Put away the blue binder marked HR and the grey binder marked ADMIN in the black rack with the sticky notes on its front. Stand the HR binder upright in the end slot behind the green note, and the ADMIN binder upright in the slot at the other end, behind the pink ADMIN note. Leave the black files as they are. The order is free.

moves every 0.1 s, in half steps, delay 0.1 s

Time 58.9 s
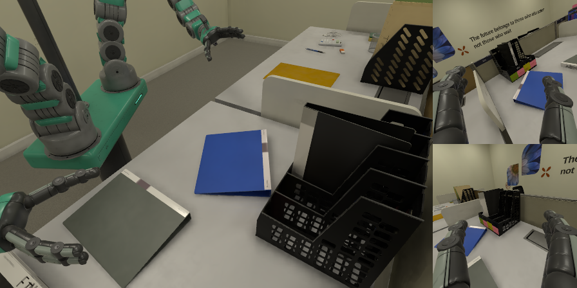C540 R444580309598506521521504402126t500425646i512574647m488574647e342535329 L502583491548506413419542458126t500575645i512426647m488426647e445520559

hold
R502500502496500501500 L504500499502498500500
R505500507487498502500 L509498496504496499500
R509502516477496502500 L518494493511494496500
R514504525465496504500 L528490489517490495500
R521504532448496505500 L539484485524484492500
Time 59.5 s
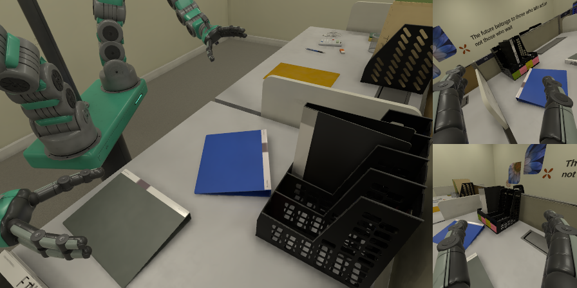C540 R446581312597512522523489403126t500425646i512574647m488574647e343533332 L506583490552511415422547458126t500575645i512426647m488426647e443517556

R525502541436492507500 L544482480530478491500
R526502545427488509500 L547482476534474490500
R528502548425486511500 L545484474536472490500
R528504550423484510500 L542488469536472494500
R526506549423480510500e520462546 L541494465537472497500t500499500i500501500m500501500
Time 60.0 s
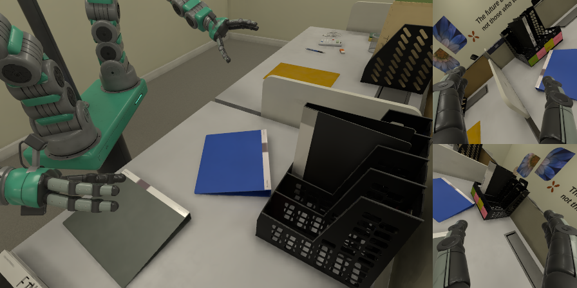C540 R454583324593532518535435432126t500425646i512574647m488574647e345526343 L518579483570528434436565459126t500575645i512426647m488426647e435508543

R524508549425478513500 L541498463537472499500t500497501i500502501m500502501
R523508553426474513500 L539496462536470501500t500494502i500505502m500505502
R525510555428470515500 L540494458536468502500t500499500i500501500m500501500
R521508551430468516500 L541496453533468506500t500493503i500506502m500506502
R521510555432464516500 L542502447530470512500t500500499i500500499m500500499
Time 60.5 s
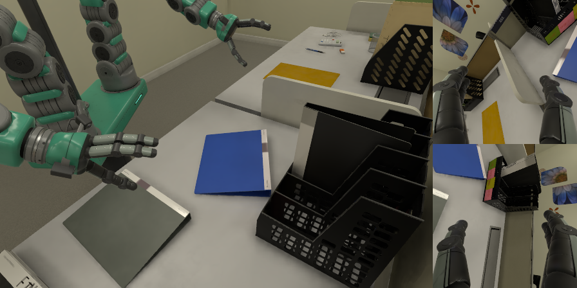C540 R460586337584553511554416497126t500425646i512574647m488574647e352516355 L529579474582545465444576467124t500571647i512430648m488430648e430502503

R520512557434462517500 L543504441530470516500t500498500i500501500m500501500
R518514560436458519500t500503501i500498501m500498501 L544512437527474521500t500492502i500506502m500506502
R516516558438456519500t500506503i500495502m500495502 L544522435521478528500t500500499i500501499m500501499
R514518559440454520500t500501500i500499500m500499500 L546526435515484531500t500494501i500505501m500505501
R513520561442450520500t500506501i500496501m500496501 L546532435510490532500t500504497i500497498m500497498
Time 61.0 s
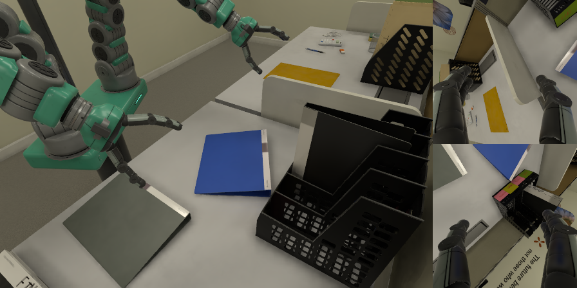C540 R464590352570571503554444563125t500429647i512571648m488571648e366505368 L541583458573567492434569470115t500566647i512434648m488434648e440503480

R511522563445448523500t500499498i500500499m500500499 L544538437504498535500t500498500i500501500m500501500
R509524565447446523500t500503501i500497501m500497501 L543542441498506534500t500490501i500507501m500507501
R507526564449444523500t500510503i500491502m500491502 L540552446494514533500t500503499i500499499m500499499
R507526564453444526500t500498499i500501499m500501499 L538558448490518531500
R505528564457442527500e572476572 L535564453486522530500
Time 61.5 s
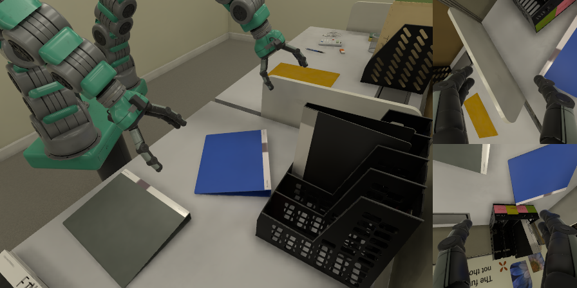C540 R466596368553585496518493598113t500435648i512565649m488565649e382496384 L551596442547587487413543475114t500565647i512435648m488435648e467513479

R504532566459438527500e571484570 L532568459485526528500i500497499m500497499
R502534565460438527500e566492563 L528574467486528524500
R500532565464438528500 L525574472486528520500
R498534565468438531500 L524576478487526518500
R496536566470436531500 L522582482487522516500e560592497
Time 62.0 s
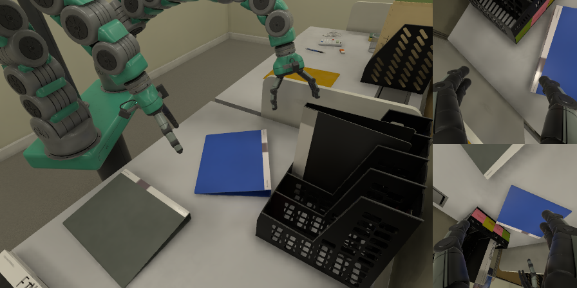C540 R467605385534594489460524588125t500428646i512570647m488570647e400494401 L558614433520592468402520494120t500569646i512432647m488432647e488537478

R493538570474434532500 L519586487490518512500
R493538572476432534500 L518582493492516509500
R493540574479432535500 L513576496493510505500
R492542576483432536500 L510566500495506503500
R488542577487432536500e569524535 L504548499
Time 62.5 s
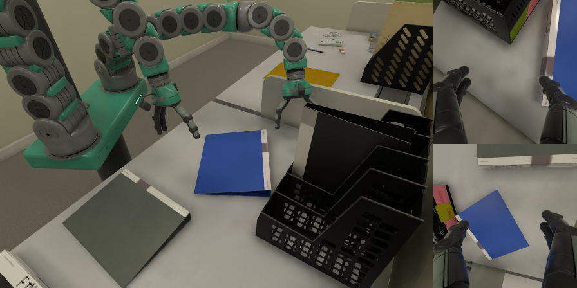C540 R465616405512598483411518541125t500428646i512570647m488570647e416498414 L562634431508591460401511506120t500569646i512432647m488432647e498558477

R488542577491430537500e571528535 L504534501498502500500
R488544577493432537500 L502518500
R486544575497434538500 L502508500500500500500
R484550564498440534500
R488554555501450529500e567552520 L500500500
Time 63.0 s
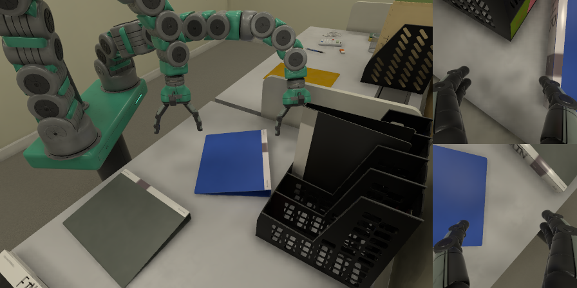C540 R461628425491597478403487481125t500428646i512570647m488570647e435507423 L563639431508591460401511506120t500569646i512432647m488432647e500562477

R493552541500462522500e559552513
R495548528501474514500
R497540516501486506500
R499528508
R500516502
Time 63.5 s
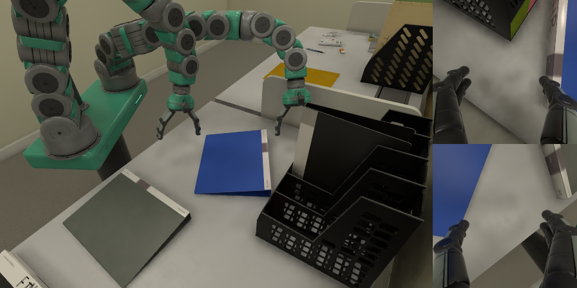C540 R459639432484596475411475461125t500428646i512570647m488570647e446517427 L563639431508591460401511506120t500569646i512432647m488432647e500561477

R500506500502500500500
hold
R500500500500500500500
hold
R500504502 L500502502
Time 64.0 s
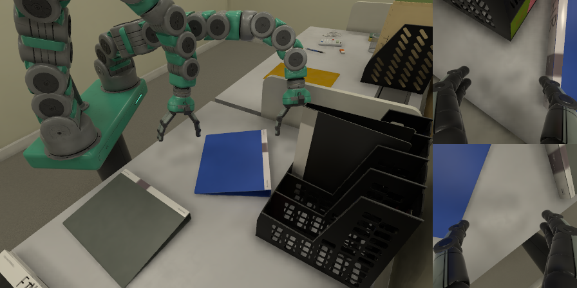C540 R459640432484596476411475461125t500428646i512570647m488570647e447518427 L563639431508591460401511506120t500569646i512432647m488432647e500561477

R499508504 L497508506
R497522504 L495522507
R497538504 L493536505
R502548502 L489544504
R506550501 L487546504
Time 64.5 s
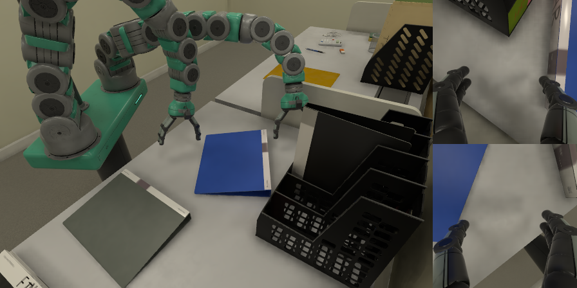C540 R459648433484596476411475461125t500428646i512570647m488570647e451523431 L561646433508591459401511506120t500569646i512432647m488432647e499563478

R508540499 L483538503
R511524498 L475524502
R512512500 L473508501
R510508500 L477500502
R508508499 L483488503
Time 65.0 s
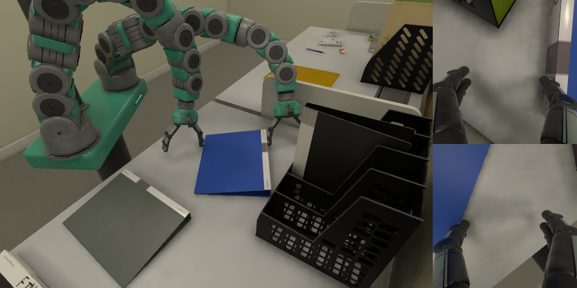C540 R461653433485596476411476461123t500431646i512570647m488570647e454527432 L556652433508591459401512506116t500566647i512432647m488432647e497561480

L487478502
Rt500495499 L486460501t500507498
R502506498t500494498 L482440501t500509497
Rt500493498 L473422501t500511496
Rt500492497 L465408500t500513496
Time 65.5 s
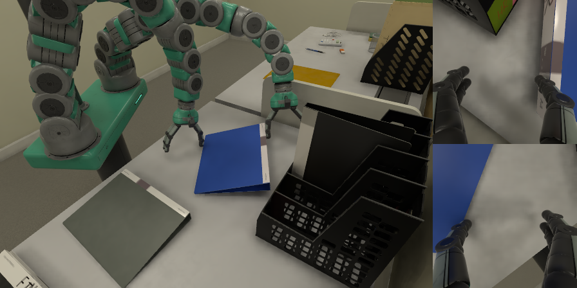C540 R462653433485596477411477460121t500432647i512570647m488570647e454527432 L552639434509591459401512506112t500562647i512432647m488432647e494549482

L455404502t500514495
Rt500491497 L445404502t500516495
Rt500490497 L436412505t500517495
L430418504t500519494
Rt500489496 L420430506t500520494
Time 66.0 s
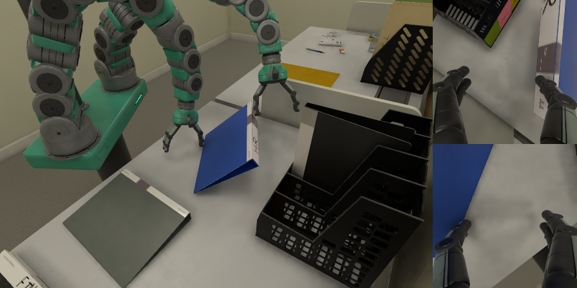C540 R461653433485596477411477460122t500432647i512570647m488570647e454527432 L539614435509591459401513506113t500562647i512432647m488432647e481526488

Rt500488496 L409438506t500521493
Rt500488495 L399448506t500522493
R504504499t500487495 L395458507t500523492
R498494500t500486495 L393470509t500523492
R486478501t500486495 L391484509t500520493
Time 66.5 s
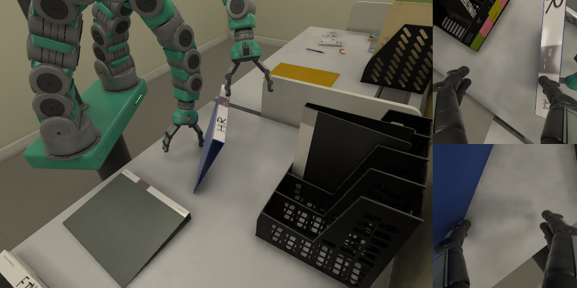C540 R461653432484596476412476460124t500429646i512570647m488570647e454527432 L514598437507591459401510505126t500577642i512432647m488432647e462507496

R471454501498504500500t500498499i500499500m500499500 L399494510t500510496
R458430496500506498500t500511503i500495502m500495502 L413496509t500497502e437472525
R450416485502510498500t500522506i500489503m500489503 L436500507t500492504
R452406473505514497500t500528505i500482504m500482504 L461500503t500488506
R459400466505518495500t500500498i500499498m500499498 L481502503t500487506
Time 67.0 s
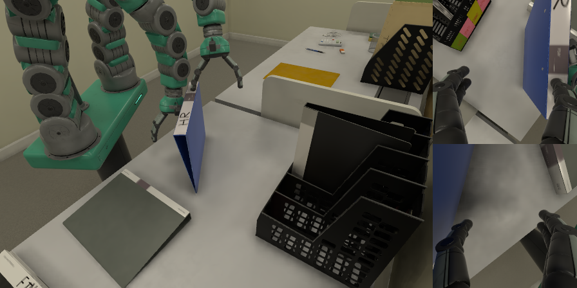C540 R451635430486597479408480466101t500442649i512560650m488560650e437512422 L494596439507591459401511506126t500584640i512432647m488432647e448500501

R462398465505518495500t500497497i500499497m500499497e398434423 Lt500485506
R462398463507520495500t500497497i500498497m500498497e396440424 Lt500484506
R464398461507520495500t500506499i500492499m500492499 Lt500484505
R470402462507520495500t500510499i500490499m500490499 Lt500484505
R478406464505520495500t500502500i500499500m500499500 Lt500485504
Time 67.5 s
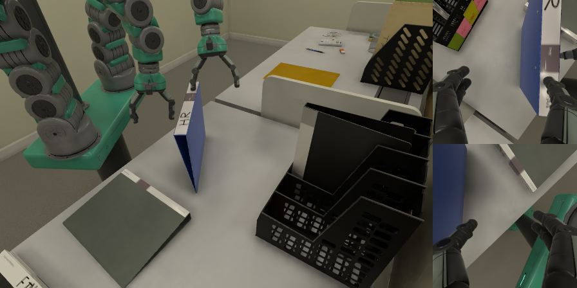C540 R441608420491599488403488481090t500446646i512552647m488552647e408497402 L493595439505591459401509507124t500573644i512432647m488432647e448500501

R501414470507522493500t500508500i500495500m500495500 Lt500486504
R533430475507524493500t500499500i500496500m500496500 Lt500487503
R566452483507522493500t500501500
R592470486505520493500t500501499i500496500m500496500 Lt500490503
R603490490505516495500t500504499
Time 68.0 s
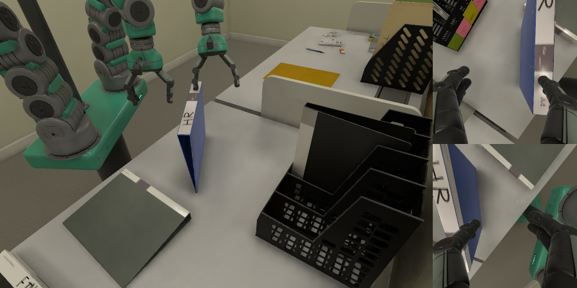C540 R453592414496600496400496500082t500449646i512547647m488547647e404493393 L493595439505591460401508507117t500567646i512432647m488432647e449500501

R607508491503514494500e579508510 Lt500493503
R593526492503510494500i500497500m500497500e573514513
R566546494501508494500t500511500i500490500m500490500e559522509 Lt500493502
R539564497t500500501i500499500m500499500e544528504 Lt500493502
R516580499t500499500i500502500m500502500e536532504
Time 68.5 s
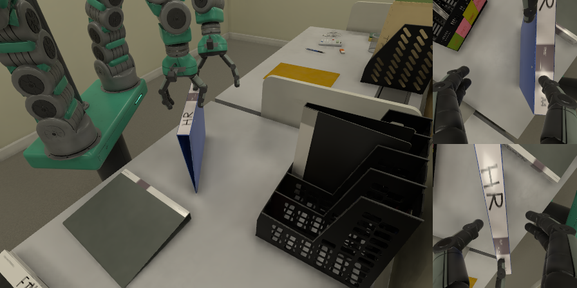C540 R474600412498600499400499509066t500457645i512540647m488540647e423498394 L493595439505591460401508507119t500568646i512432647m488432647e449500501

R504584501t500499500i500502500m500502500e532534504
R498580500500500498500t500502500e528532503
R498566500t500505500i500495500m500495500
R498550502t500505500 Lt500493501
R498530502t500505500i500495500m500495500
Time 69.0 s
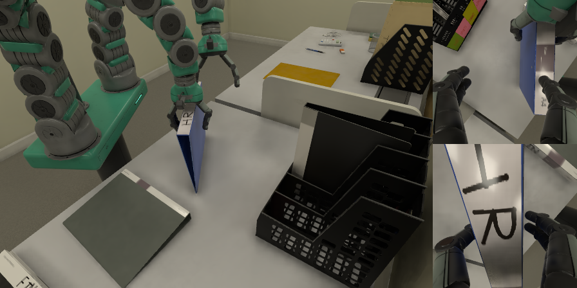C540 R474619413499600499400499509065t500458646i512540647m488540647e431506395 L494595439505591460401508507119t500569646i512432647m488432647e449500501

R500514500t500505500i500495500m500495500
R502504498i500497500m500497500
Rt500511498i500491499m500491499
Rt500504500i500496500m500496500
R500500500t500505500i500495500m500495500 Lt500494502
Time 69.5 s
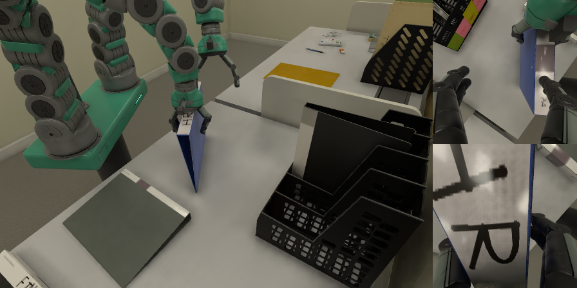C540 R474621412500600499400500509047t500468645i512532646m488532646e432507395 L493595439505591460401508507119t500568645i512432647m488432647e449500501

Rt500504501i500495500m500495500
hold
Rt500505500i500495500m500495500
Rt500505500i500495500m500495500
Rt500505500i500495500m500495500 Lt500493503
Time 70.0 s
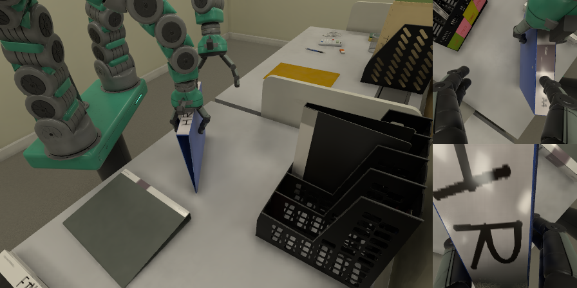C540 R474621412500600499400500509036t500473646i512526646m488526646e432507395 L493595439505591460401508507120t500570645i512432647m488432647e449500501

Rt500501500i500495500m500495500
Rt500499500i500495500m500495500
Ri500495500m500495500 Lt500491503
Ri500495500m500495500 Lt500490503
Ri500495500m500495500
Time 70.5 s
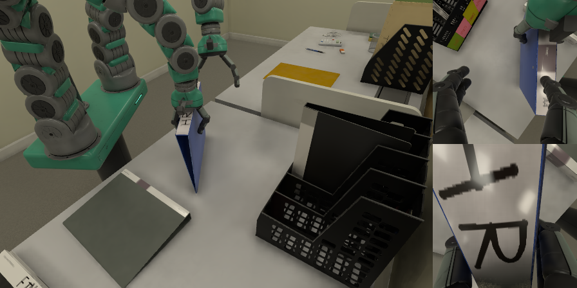C540 R474621412500600499400500509029t500473646i512519646m488519646e432507395 L493595439505591460401508507121t500571646i512432647m488432647e449500501

Ri500495500m500495500 Lt500490502
Ri500495500m500495500 Lt500490502
Ri500495500m500495500 Lt500490502
Ri500495500m500495500
Ri500495500m500495500
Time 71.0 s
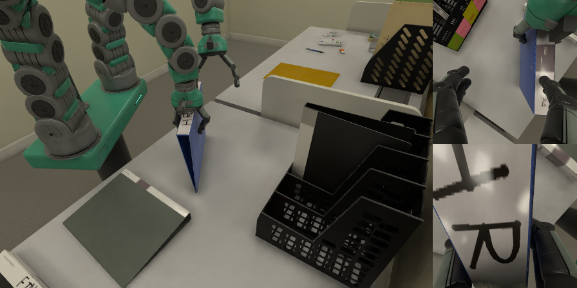C540 R474621412500600499400500509023t500472646i512512647m488512647e432507395 L493595439505591460401508507119t500568646i512432647m488432647e449500501

Ri500495500m500499500
Rt500503499i500499499m500498499
Rt500513496i500493496m500492496 Lt500493502
Rt500522492i500486493m500485493 Lt500494502
Rt500527489i500481491m500481491
Rm500481491
Rt500525490 Lt500494502
L500508500
L501502506
R502494500 L505494515499496494500
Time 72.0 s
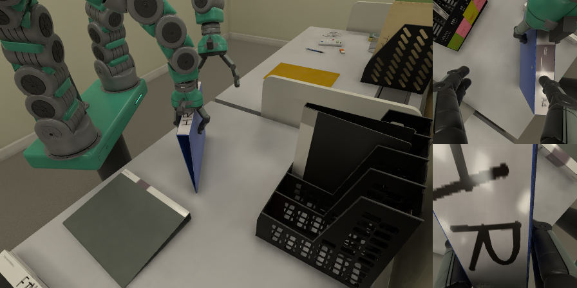C540 R474621412500600499400500509018t500475645i512509646m488510646e432507395 L493595439505591460401508507119t500568646i512432647m488432647e448500502

R502488500498498498500 L514486525499494494500
R506472501495492493500 L528482536499490496500t500499500
R512454502492486490500 L542482548500482498500t500504499
R519432506486478485500 L558492561498472498500t500506498
R525416511479472482500 L569500569496464497500
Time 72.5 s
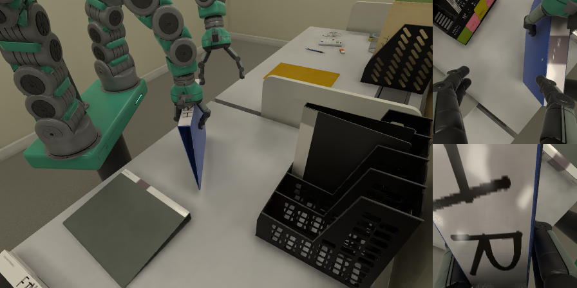C540 R476614413505600495400505501018t500475645i512509646m488510646e426501399 L501591449512591460401511496116t500565647i512432647m488432647e448498508

R534402512474466477500 L569508582496456497500
R543396512468464474500 L559512592494452497500
R547398511464464475500 L535516600492450497500
R549402511462464475500e460468562 L513516606492452497500
R550408513458466474500e466476567 L491514608492456497500
